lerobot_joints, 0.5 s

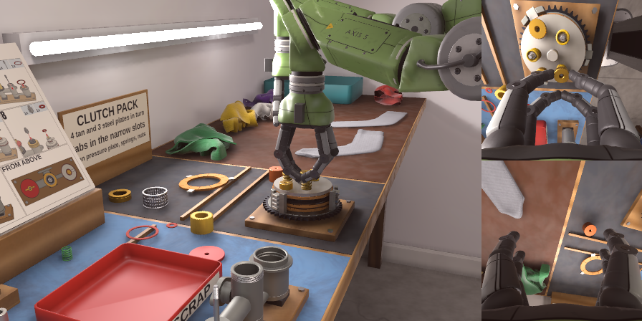R joints 21 -26 89 42 131 133 14, 455 -338 141, 1 0 -100, -12 99 0, 126, tips 18 -74 147, 18 74 147, -18 74 147, -18 -74 147. L joints -37 -40 88 53 45 -127 74, 362 -12 104, 0 0 -100, -99 14 0, 17, tips 18 16 146, 18 -17 146, -18 -6 142, -18 5 142. Torso joints 777. Base. Camera 247 833 391, 25 -92 -29, -96 -26 -1
{"right_j1.pos": 20.6, "right_j2.pos": -25.6, "right_j3.pos": 88.7, "right_j4.pos": 42.3, "right_j5.pos": 131.3, "right_j6.pos": 132.8, "right_j7.pos": 13.6, "right_grip.pos": 100, "right_thumb_x.pos": 18.4, "right_thumb_y.pos": -73.8, "right_thumb_z.pos": 146.7, "right_index_x.pos": 18.4, "right_index_y.pos": 73.7, "right_index_z.pos": 146.7, "right_middle_x.pos": -18.4, "right_middle_y.pos": 73.7, "right_middle_z.pos": 146.7, "right_ring_x.pos": -18.4, "right_ring_y.pos": -73.7, "right_ring_z.pos": 146.7, "left_j1.pos": -36.5, "left_j2.pos": -39.6, "left_j3.pos": 88.4, "left_j4.pos": 52.7, "left_j5.pos": 45.0, "left_j6.pos": -126.8, "left_j7.pos": 73.6, "left_grip.pos": 14, "left_thumb_x.pos": 18.2, "left_thumb_y.pos": 15.9, "left_thumb_z.pos": 146.4, "left_index_x.pos": 18.4, "left_index_y.pos": -17.4, "left_index_z.pos": 146.5, "left_middle_x.pos": -18.4, "left_middle_y.pos": -5.9, "left_middle_z.pos": 142.1, "left_ring_x.pos": -18.4, "left_ring_y.pos": 5.4, "left_ring_z.pos": 141.8, "t1.pos": 777.0, "forward.pos": 0.0, "left.pos": 0.0, "turn_left.pos": 0.0}

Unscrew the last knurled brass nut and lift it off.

{"right_j1.pos": 20.6, "right_j2.pos": -25.7, "right_j3.pos": 88.7, "right_j4.pos": 42.4, "right_j5.pos": 131.3, "right_j6.pos": 132.8, "right_j7.pos": 13.6, "right_grip.pos": 100, "right_thumb_x.pos": 18.4, "right_thumb_y.pos": -73.8, "right_thumb_z.pos": 146.7, "right_index_x.pos": 18.4, "right_index_y.pos": 73.6, "right_index_z.pos": 146.7, "right_middle_x.pos": -18.4, "right_middle_y.pos": 73.6, "right_middle_z.pos": 146.7, "right_ring_x.pos": -18.4, "right_ring_y.pos": -73.6, "right_ring_z.pos": 146.7, "left_j1.pos": -39.2, "left_j2.pos": -45.5, "left_j3.pos": 96.9, "left_j4.pos": 46.9, "left_j5.pos": 41.9, "left_j6.pos": -121.7, "left_j7.pos": 137.3, "left_grip.pos": 2, "left_thumb_x.pos": 18.3, "left_thumb_y.pos": 0.1, "left_thumb_z.pos": 139.9, "left_index_x.pos": 18.4, "left_index_y.pos": 4.7, "left_index_z.pos": 136.5, "left_middle_x.pos": -18.4, "left_middle_y.pos": 3.1, "left_middle_z.pos": 138.1, "left_ring_x.pos": -18.4, "left_ring_y.pos": -3.6, "left_ring_z.pos": 137.8, "t1.pos": 777.0, "forward.pos": 0.0, "left.pos": 0.0, "turn_left.pos": 0.0}
